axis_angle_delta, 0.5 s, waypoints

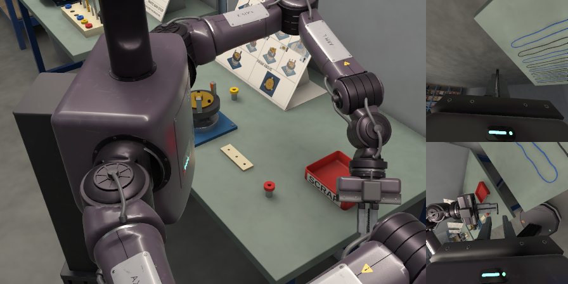R 484 -186 301, 0 71 -70, 0 -70 -71, 24. L 478 -92 221, 0 -70 -71, 100 0 0, 4. Base. Camera 294 -723 963, -11 77 -63, 99 11 -4

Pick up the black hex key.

right position: -0.1 0.5 0.1; rotation: -0.94 -0.28 0.20 0.2
left position: -0.1 0.4 0.1; rotation: -0.92 -0.38 0.13 0.2; gripper: 0.0
base: -3.4 5.7 9.3
